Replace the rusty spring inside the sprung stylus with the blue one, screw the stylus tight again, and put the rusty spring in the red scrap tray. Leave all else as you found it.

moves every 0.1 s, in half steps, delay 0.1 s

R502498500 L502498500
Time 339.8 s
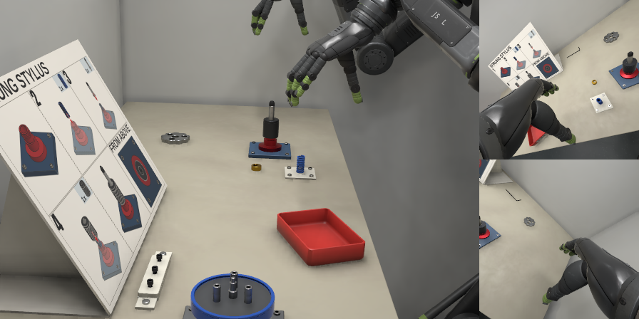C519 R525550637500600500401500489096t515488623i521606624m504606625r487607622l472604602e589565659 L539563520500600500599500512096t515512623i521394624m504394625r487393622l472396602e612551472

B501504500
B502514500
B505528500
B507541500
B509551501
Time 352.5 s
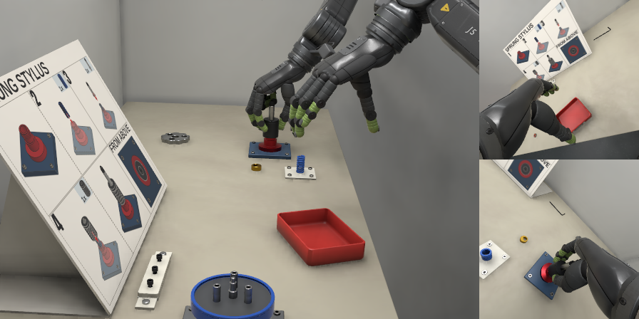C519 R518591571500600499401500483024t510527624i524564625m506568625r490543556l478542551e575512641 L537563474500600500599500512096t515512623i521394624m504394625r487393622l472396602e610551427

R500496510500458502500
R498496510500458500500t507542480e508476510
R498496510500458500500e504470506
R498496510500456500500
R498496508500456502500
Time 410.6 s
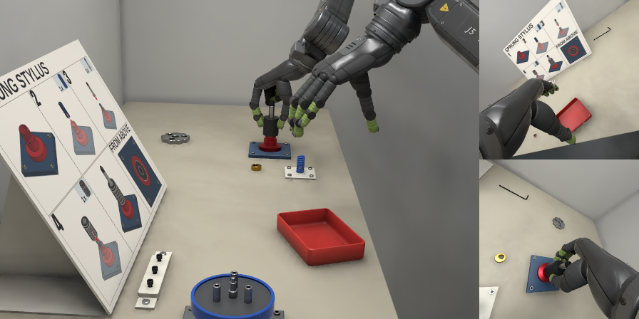C519 R518590572501600500409501541025t516525624i524566626m506565625r490543556l478542551e568512630 L537563475500600500599500512096t515512623i521394624m504394625r487393622l472396602e610551427

R502498502500438502500
R502498502500438500500
R502498502498438500500t499520494
R502498502498440500500e523482533
R502498502498440500500
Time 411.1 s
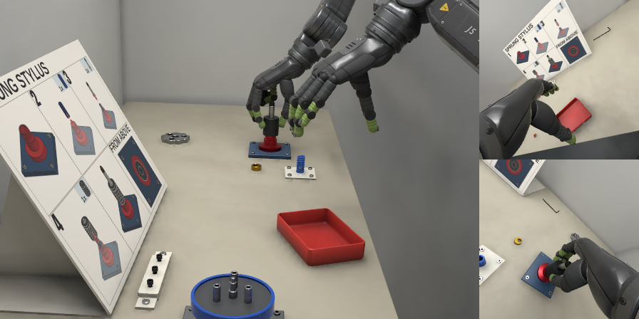C519 R518589572500600500400500491025t516525624i524566626m506566625r490543556l478542551e574509640 L536563475500600500599500512096t515512623i521394624m504394625r487393622l472396602e610550427

R502500502500438500500
R502500502500438500500
R502500502500438500500
R502500502500442500500e502478498
R502500502500444500500
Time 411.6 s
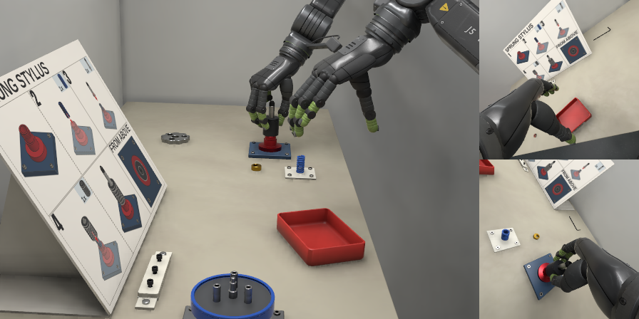C519 R518590572500600500414500448025t515526624i524566626m506566625r490543556l478542551e577504644 L537563475500600500599500512096t515512623i521394624m504394625r487393622l472396602e610551427

R500500502500448500500e498502498
R500500504500450500500
R500500504500448500500
R500500504500444500500
R500500502500440498500
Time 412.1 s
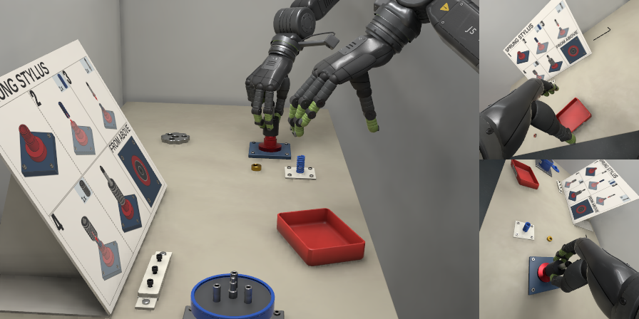C519 R518590572499600501448500414025t515526624i524566626m506566625r490543556l478542551e577505644 L537563475500600500599500512096t515512623i521394624m504394625r487393622l472396602e610550427

R500500502498438498500
R500500502498438498500
R500500502498438500500
R500500502500438500500
R500500502500436500500e472516455
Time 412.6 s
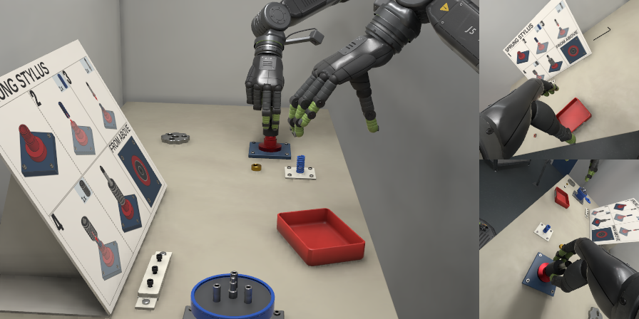C519 R518589572499600500495500400025t515526624i524566626m506566625r490543556l478542551e575516641 L537563475500600500599500512096t515512623i521394624m504394625r487393622l472396602e610550427

R500498502500438500500
R500498502500438498500
R500500502500438498500
R502500502502438500500
R502500502502438500500
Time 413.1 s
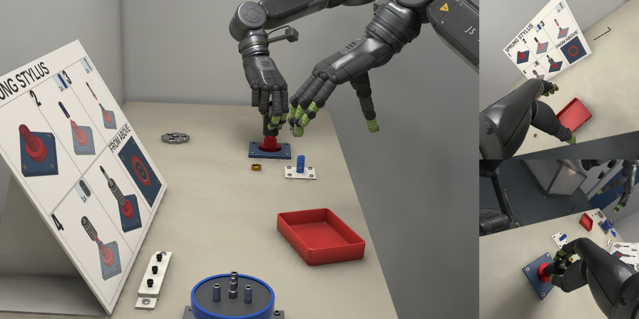C519 R519589572500600499540499408025t515526624i524566626m506566625r490543556l478542551e569519630 L537563475500600500599500512096t515512623i521394624m504394625r487393622l472396602e610550427

R500500500502438500500e470502429
R500500500500438498500
R500500502500438500500
R500500502502440500500t500518495i498487496
R502500500502444500500e482494433
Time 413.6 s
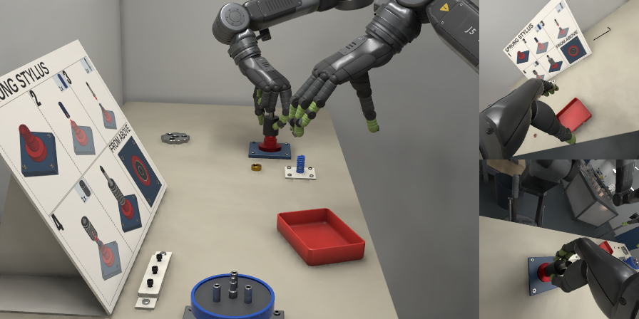C519 R519589572499600499579500439025t515526624i524566626m506566626r490543556l478542551e563521615 L537563475500600500599500512096t515512623i521394624m504394625r487393622l472396602e610551427

R500498500502452500500
R500496502502458500500
R502496502502462500500
R502496502500466500500
R500494502500474500500
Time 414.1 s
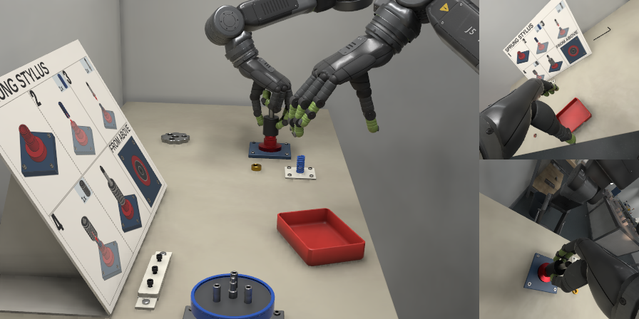C519 R519589572499600499597501476025t514526624i524566626m506566625r490543556l478542551e560520604 L537563474500600500599500512096t515512623i521394624m504394625r487393622l472396602e610551427

R500494502500486500500
R500494500502494500500
hold
R500496500
Rt501517496i498489497
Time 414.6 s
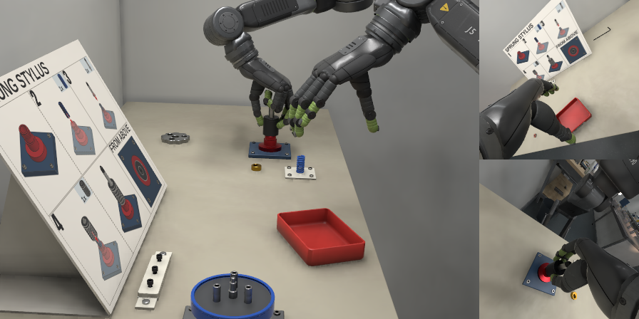C519 R519589572500600500599500486025t514526624i524566626m506567626r490543556l478542551e560520600 L537563475500600500599500512096t515512623i521394624m504394625r487393622l472396602e610551427

Rt500508499i499495499m500495499
Rt500499500i500501500m500501500
hold
Rt500498500i500501500m500501500
Rt500498500i500501500m500501500
Rt500496500i500503500m500503500
Rt500491500i499510499m500510499r500498504l501499504
Ri499510499m500510499l500499503
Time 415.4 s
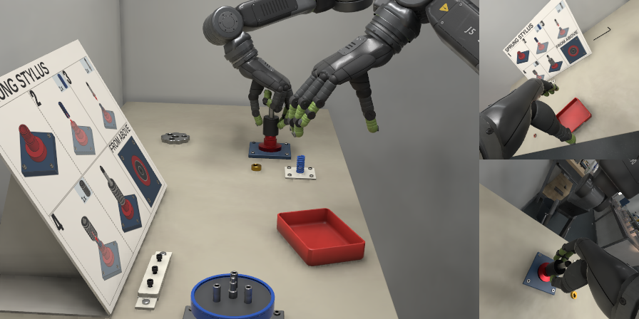C519 R518589572500600500599500486032t514523624i525570626m506570626r490543556l478542551e560520600 L536563475500600500599500512096t515512623i521394624m504394625r487393622l472396602e610551427

Rt501495500i499507499m501506499r500498507l501498506
Ri500501500l500499503
Rl500500503
Rr500500502l500500502
Rr500500502
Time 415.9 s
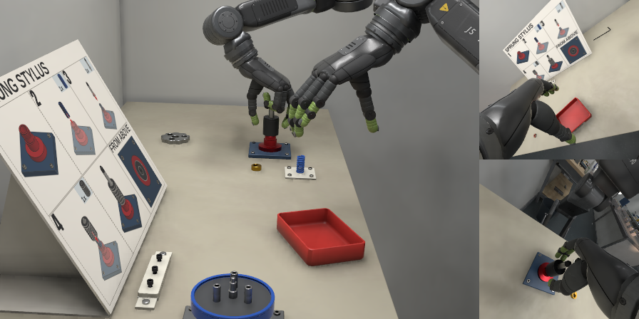C519 R518589572500600500599500485048t515515624i524578625m507579625r490541563l478540557e560520600 L537563475500600500599500512096t515512623i521394624m504394625r487393622l472396602e610551427

Rr500500502
Rr500500502l500500501
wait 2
R502498502500512500500l501500501
R502498502500526500500
R502498502500542500500
R504496500498554500500e506496550
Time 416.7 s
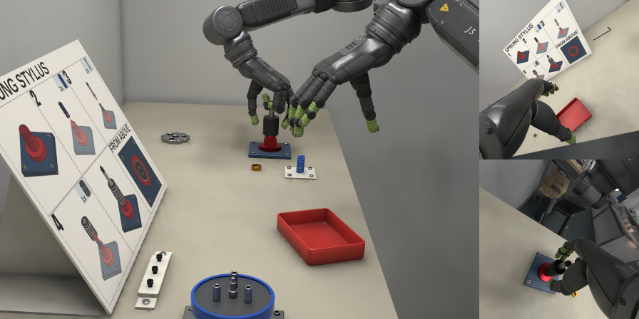C519 R518589572500600500598500481048t515515624i524578625m507579625r490540566l479539559e560520602 L537563474500600500599500512096t515512623i521394624m504394625r487393622l472396602e610551427

R504498502498566500500
R504496502498576500500
R504498502500582500500
R502496500500586500500e531492589
R502498500498586500500
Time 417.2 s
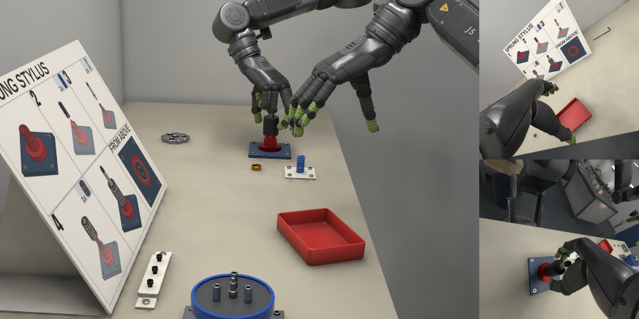C519 R518589572500600500577500437048t515515624i524578625m507579625r490540566l479540560e564519618 L537563475500600500599500512096t515512623i521394624m504394625r487393622l472396602e610551427

R502496500498586500500
R502496502498584500500e537484575
R502496500500584502500
R502496500500584502500
R504500500500584500500
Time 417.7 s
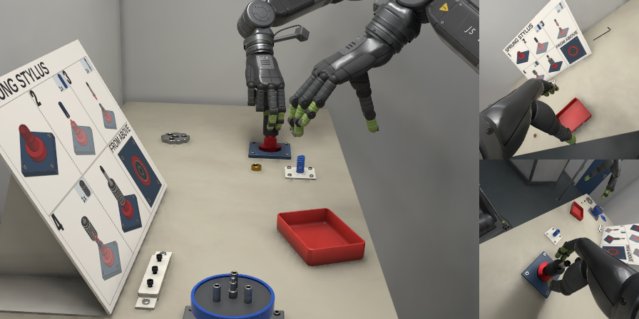C519 R518589572500600500519500402048t515515624i524578625m507579625r490540566l479540560e572516636 L537563475500600500599500512096t515512623i521394624m504394625r487393622l472396602e610551427

R502498500498582500500e521458533
R502498500498578500500
R502496498498568502500
R502496498500556500500
R504498498500548500500e491444482
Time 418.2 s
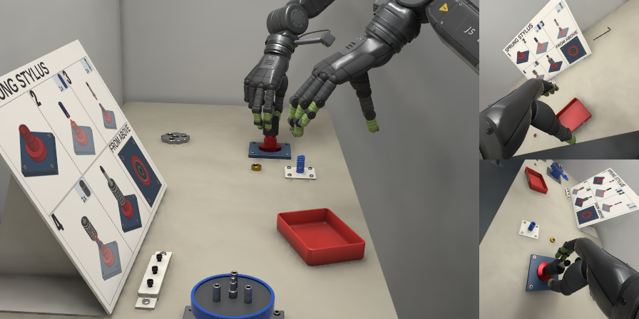C519 R518589572500600500451500413048t515515624i524578625m507579625r490540566l479540560e577505644 L537563475500600500599500512096t515512623i521394624m504394625r487393622l472396602e610551427

R504498498500546498500e496470492
R504498498500550500500e506514510
R500496500500556500500
R500500502500562502500
R498498502500572500500
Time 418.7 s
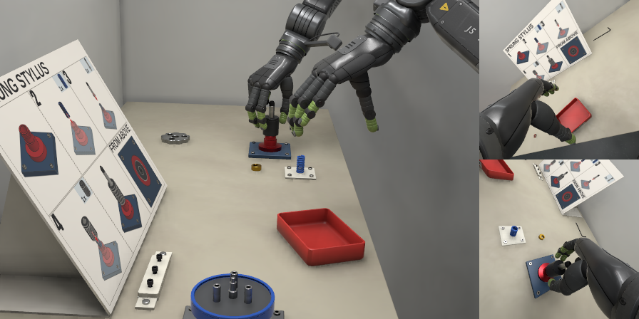C519 R518589572501600500424501435048t515515624i524578625m507579625r490540566l479540560e577502643 L536563475500600500599500512096t515512623i521394624m504394625r487393622l472396602e610550427

R500498500500580502500
R500496498500584502500e477524471
R502498498500584502500
R500498498500584500500
R502498498500584498500e464516443
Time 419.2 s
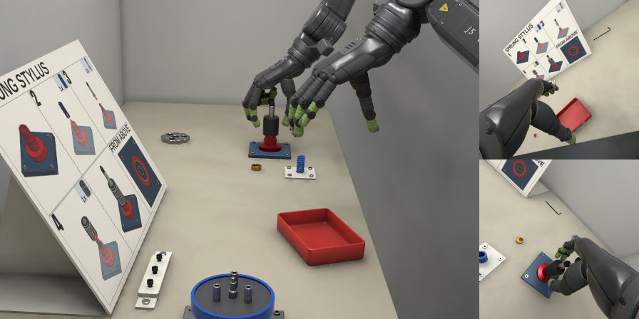C519 R518589572500600499400500497048t515515624i524578625m507579625r490540566l479540560e574509640 L537563475500600500599500512096t515512623i521394624m504394625r487393622l472396602e610551427

R502498500500584498500
R502498500502586498500e464514433
R504500500502586498500
R504498498502584498500e468510429
R502498500500584500500e472506431
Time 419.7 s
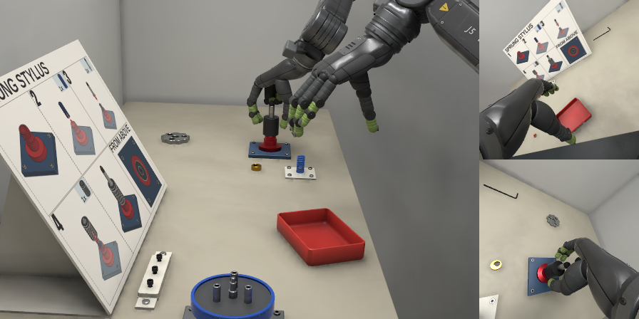C519 R518589573500600499417501556048t515515624i524578625m507579625r490540566l479540560e566514626 L536563475500600500599500512096t515512623i521394624m504394625r487393622l472396602e610550427

R500496500500584500500
R500498500500584500500
R502500500500580498500
R502500500500566498500
R502500500500550500500
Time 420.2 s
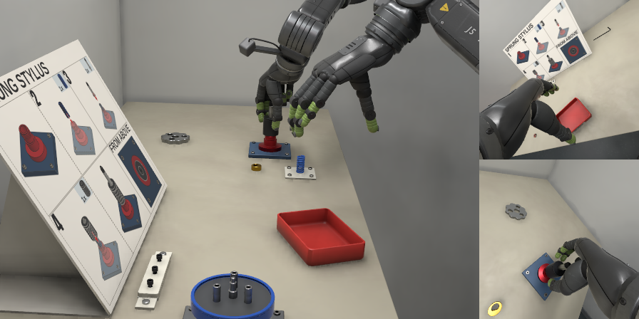C519 R518589573500600499477501597048t515515624i524578625m507579625r490540566l479540560e562518613 L537563475500600500599500512096t515512623i521394624m504394625r487393622l472396602e610551427

R502500500500534500500e495506476
R504502502500524500500
hold
hold
R502498500500500500500
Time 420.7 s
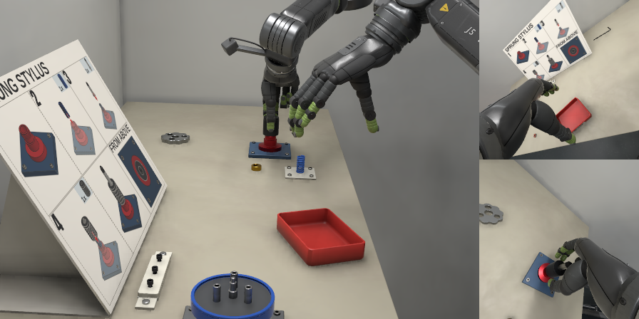C519 R518590573500600499506501600048t515515624i524578625m507579625r490540566l479540560e561520608 L537563474500600500599500512096t515512623i521394624m504394625r487393622l472396602e610551427

hold
Rt500501500i500499500m500499500
Rt500505500i500495500m500495500
hold
Rt500505500i500495500m500495500
Rt500504500i500495500m500495500
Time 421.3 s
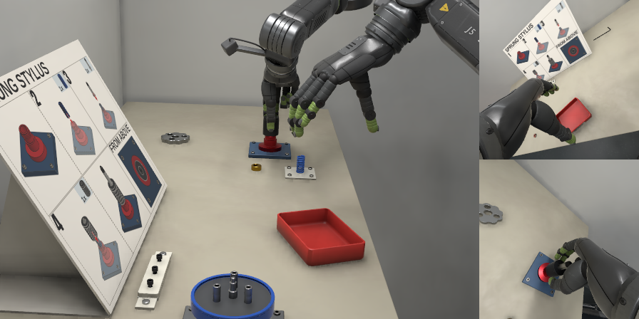C519 R518590572500600499506501600040t515519624i524574625m507574625r490540566l479540560e561520607 L537563475500600500599500512096t515512623i521394624m504394625r487393622l472396602e610551427

Rt500504500i500495500
Rt500504500i500495500m500495500
Rt500504500i500495500m500495500
Rt500504500i500495500
Rt500502500i500499500m500499500
Rt500510498i499496499m500497499r500500498l500500499
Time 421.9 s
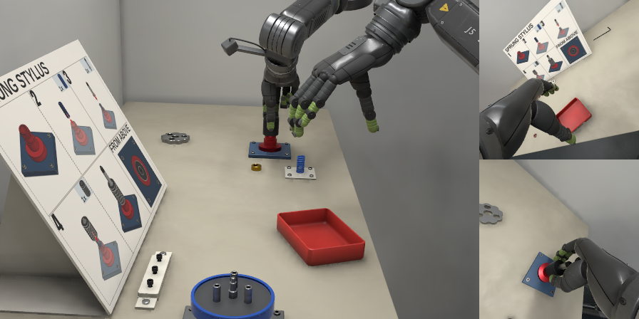C519 R518590573500600499506501600029t515524625i524567626m507568625r490540566l479540560e561520607 L537563475500600500599500512096t515512623i521394624m504394625r487393622l472396602e610551427

Rt501518495i498493497m499493497r500500497l500500497
Rt502521494i498491497m499491497
R502498502t502519494r500500497
Rt502520494i499489497m500490496r500500497l501500498
Rl501501498
Rr500500497l501501498
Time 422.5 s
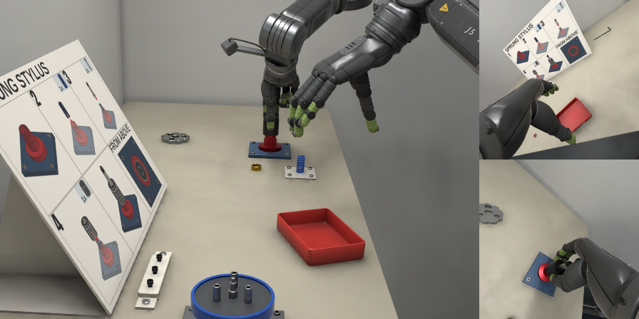C519 R518590572500600499506501600026t515526624i523567625m506567625r490540563l479540557e561520607 L536563474500600500599500512096t515512623i521394624m504394625r487393622l472396602e610551427

Rm500491497l500500498
R502496502500498500500r500500497l500500498
R500496502500490500500
R500496502500480500500r499501498l500501498
R502496502500468502500
R502496502500458502500
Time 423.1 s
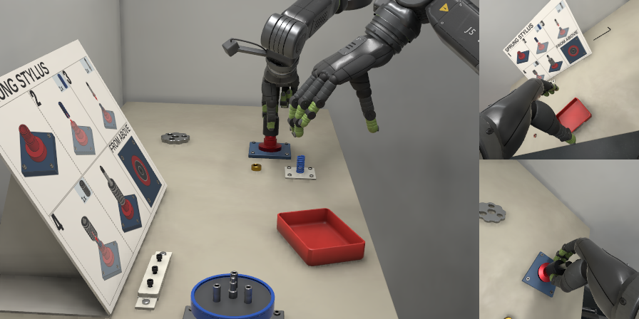C519 R518590572500600499500501600026t515526624i524566625m506567625r490540558l479541553e561520608 L537563474500600500599500512096t515512623i521394624m504394625r487393622l472396602e610551427

R502498502500448500500t501520494r500501499l500501499
R500498502500442500500e507480534
R502498502500440500500
R502496502500438502500r500501499
R502496502500438500500
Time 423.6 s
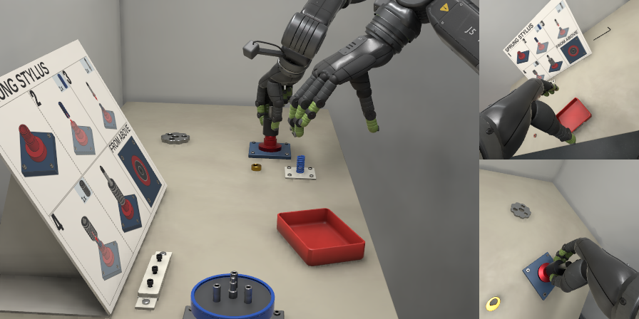C519 R518590572500600499465501594026t515526624i524566625m506567625r490542557l478542551e562516615 L537563474500600500599500512096t515512623i521394624m504394625r487393622l472396602e610551427

R502496502500438500500e515482543
R502496502500438500500
R502496502500438502500
R502496502498438502500e520480547
R502496502498438500500
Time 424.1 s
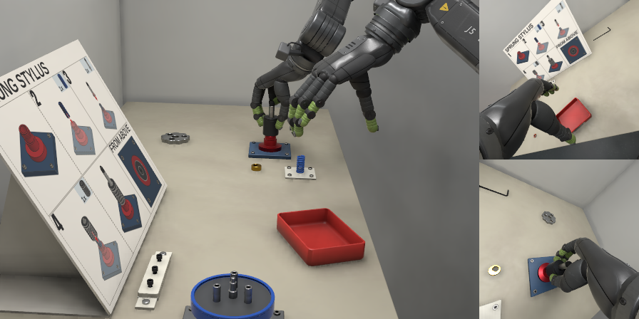C519 R518590572500600500421500561026t516526624i524566625m506567625r490542556l478542551e566513626 L536563475500600500599500512096t515512623i521394624m504394625r487393622l472396602e610550427

R502496502500438500500
R502496502500438500500
R502496502500438502500
R502496502498438500500e527486541
R502496502498438500500
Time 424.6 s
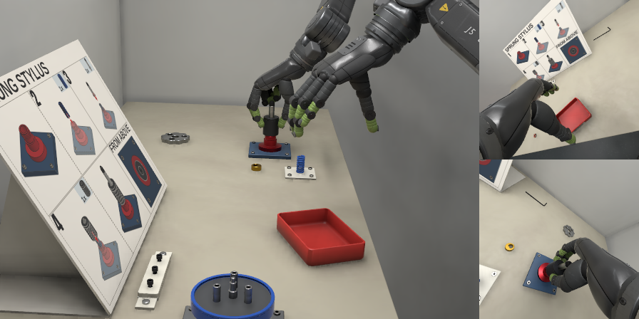C519 R518590572500600500402500520026t516526624i524566625m506567625r490542556l478542551e571509636 L536563475500600500599500512096t515512623i521394624m504394625r487393622l472396602e610551427

R500498502498438500500
R500498502500438502500
R500498502500438500500e513476516 Le500498500
R500498502500438500500
R500498502500438500500e504474504 Le500500500
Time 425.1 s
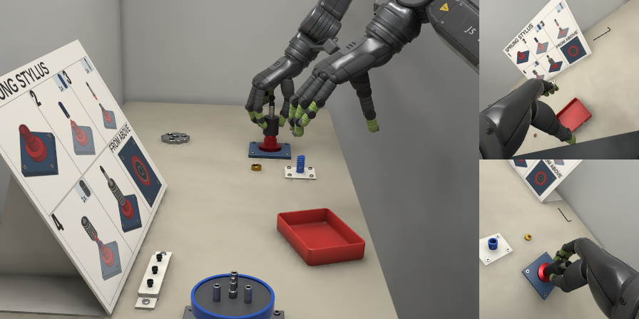C519 R518590572500600500406500465025t516526624i524566625m506567625r490542556l478542551e576506643 L537563475500600500599500512096t515512623i521394624m504394625r487393622l472396602e610551427

R502498502498442500500
R500498504498446500500e496480494 Le500500500
R500498502500450500500e498500498
R500498502500452500500t499519494r500501500
R500498502500452500500
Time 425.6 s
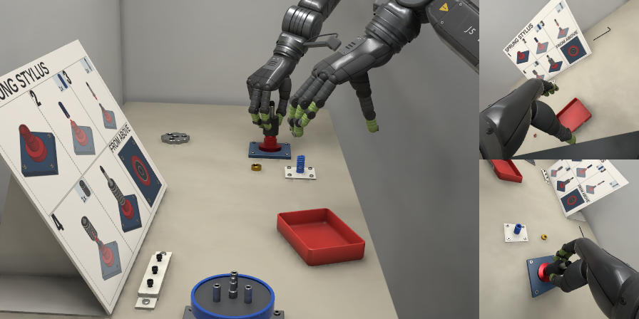C519 R518590572500600500432500426025t516526624i524566625m506567625r490542556l478542551e576501643 L537563475500600500599500512096t515512623i521394624m504394625r487393622l472396602e610550427

R500498502498446500500
R500498502500440500500
R500498502498438500500
R500498502498438500500
R500496502498438500500
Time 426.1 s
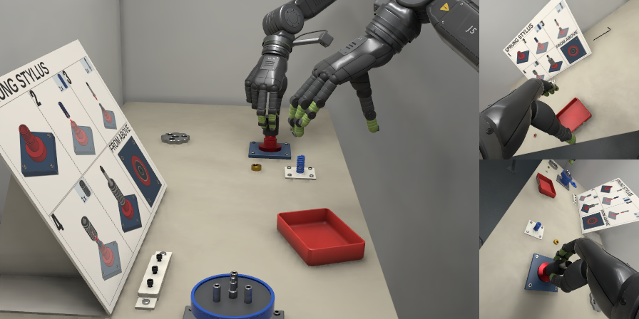C519 R518590572499600501471500404025t516526624i524567625m506567625r490543556l478542551e577512643 L537563475500600500599500512096t515512623i521394624m504394625r487393622l472396602e610550427

R500496500500438500500
R500496500500438498500
R500496500500438498500e468512449
R500496500500436498500
R500496500500438500500
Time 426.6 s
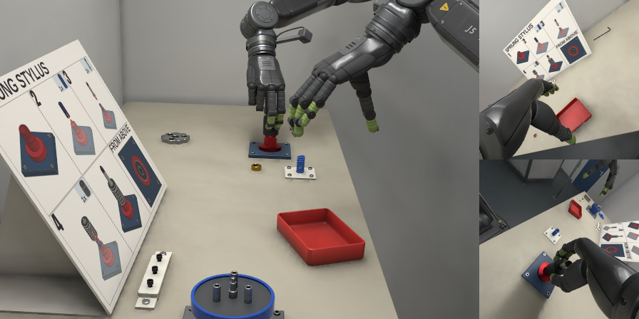C519 R519590572500600500520500402025t515527624i524567625m506567625r490543556l478542551e572518635 L536563475500600500599500512096t515512623i521394624m504394625r487393622l472396602e610550427

R500496500500438500500
R500496500500438500500
R500496500500438500500e470502429
R500496500500438500500
R500496500502438500500
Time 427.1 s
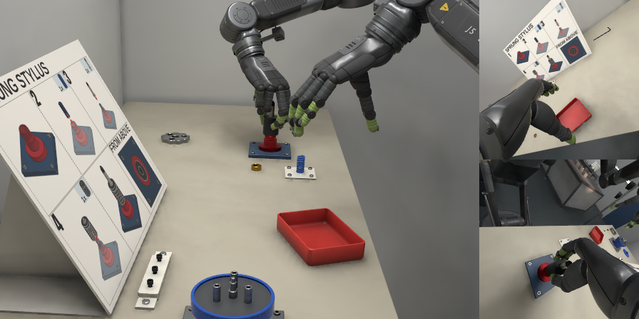C519 R519590572499600499565500424025t515527624i524567625m506568625r490543556l478542551e565520621 L537563475500600500599500512096t515512623i521394624m504394625r487393622l472396602e610550427

R502498500502440500500t500518495m500489496
R502498500502446500500e482496435
R502496500500452500500
R502494498500458500500
R502494498500462500500t503519495
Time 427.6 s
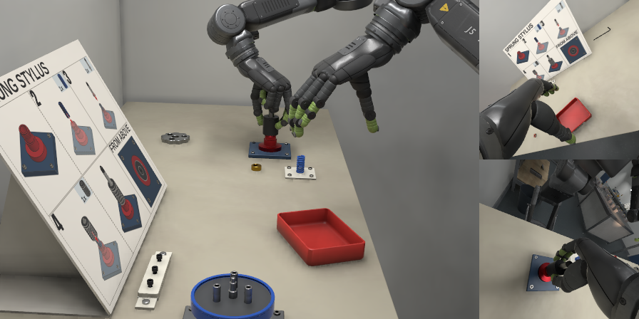C519 R519589572499600499592500462025t513527624i524566625m506568625r490543556l478542551e561520607 L537563475500600500599500512096t515512623i521394624m504394625r487393622l472396602e610550427

R502494498502468500500
R502494500502474500500
R502496500500484500500
hold
hold
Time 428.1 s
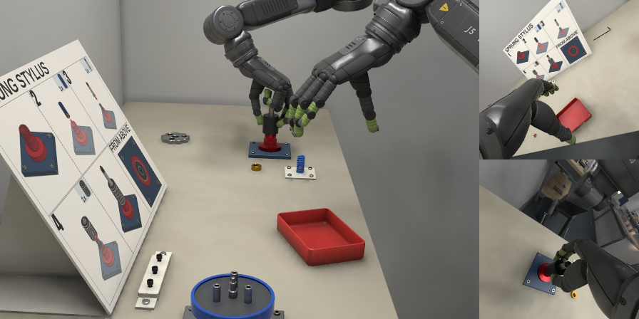C519 R518589572499600500599500485026t514526624i524566625m507568625r490543556l478542551e560519601 L536563475500600500599500512096t515512623i521394624m504394625r487393622l472396602e610550427

hold
hold
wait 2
Rt504519494
hold
R502498500
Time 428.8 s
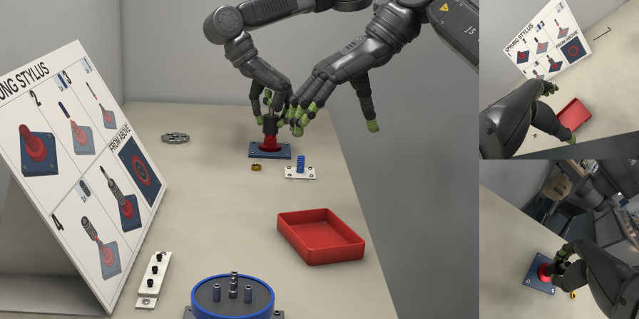C519 R519589572500600499599500485026t515526624i524566625m506567625r490543556l478542551e560520601 L537563475500600500599500512096t515512623i521394624m504394625r487393622l472396602e610550427

hold
hold
R502494500500502500500
R502488500
R502484502500504500500
R504482502500504500500
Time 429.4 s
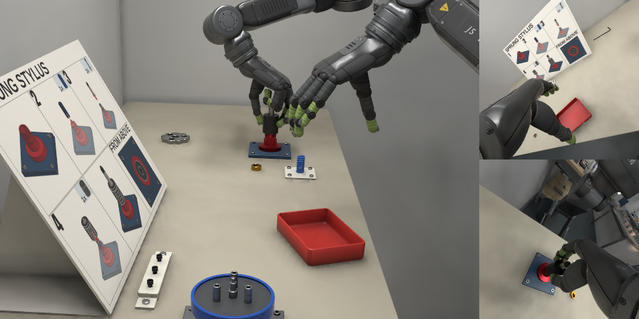C519 R518588572500600499599500485026t516526624i524566625m506567625r490543556l478542551e560519601 L537563475500600500599500512096t515512623i521394624m504394625r487393622l472396602e610550427

R504482502500504500500
R504482502500504500500t501520495i498489497
R502484502500504500500
R502484502500504500500
R502482500500504500500e500484502
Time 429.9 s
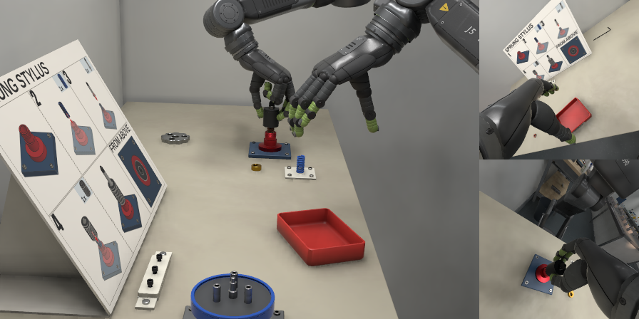C519 R519585572500600500598500482026t516526624i524566625m506567625r490543556l478542551e560517603 L537563475500600500599500512096t515512623i521394624m504394625r487393622l472396602e610550427

R504482500500504500500
R504482500
R504484500500504500500
R502482500
R502484502500504500500
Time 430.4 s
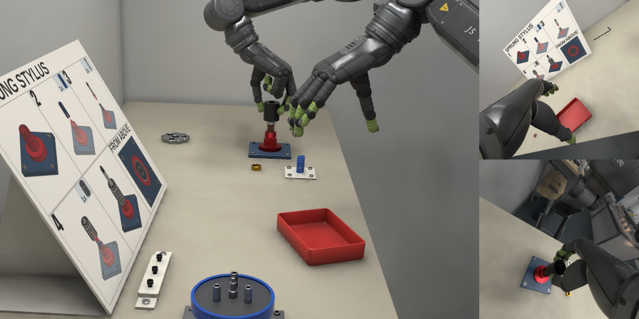C519 R519581572500600500598500479026t515526624i524566625m506567625r490543556l478542551e560515604 L537563475500600500599500512096t515512623i521394624m504394625r487393622l472396602e610550427

R502482502500508500500
R502478502500516500500
R502474500500520500500
R504474500500522500500
R504474500500520500500
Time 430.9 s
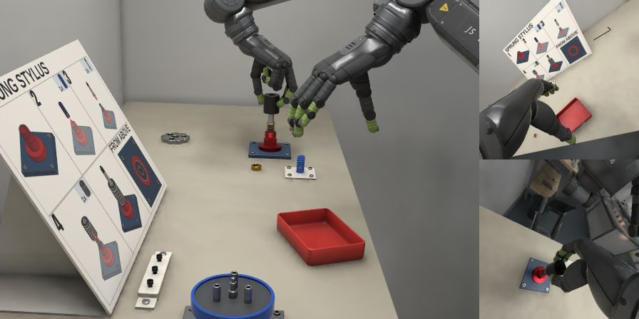C519 R519577572500600500595500470026t515526624i524566625m506567625r490543556l478542551e560513608 L536563475500600500599500512096t515512623i521394624m504394625r487393622l472396602e610550427

R504476502498520500500
R502474502498522500500
R504476502500522500500
R504474500500522500500
R502474500500520500500
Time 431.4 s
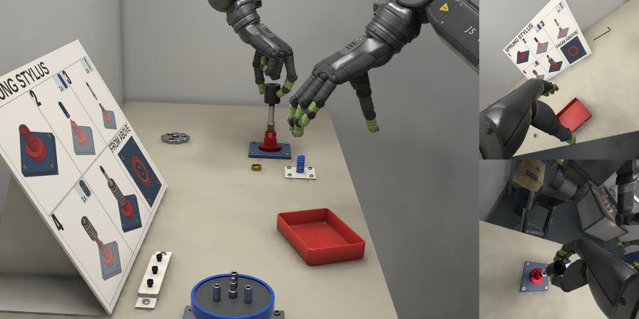C519 R519572572500600500589500454026t515526624i524566625m506567625r490543556l478542551e562510614 L537563475500600500599500512096t515512623i521394624m504394625r487393622l472396602e610550427

R502478500500516500500
R502488500
hold
hold
R498498498500504500500
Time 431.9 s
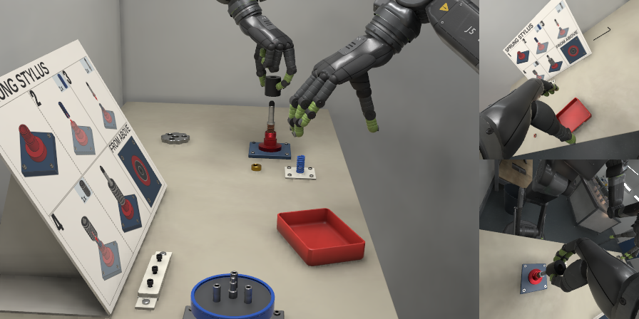C519 R519568572500600500583500445026t515526624i524566625m506567625r490543556l478542551e562509617 L537563475500600500599500512096t515512623i521394624m504394625r487393622l472396602e610550427

R494498496500510500500
R488496492500518500500e500496494
R482496487500524500500e498496490
R475494481500532502500e494500488
R471496479500538500500e494504486
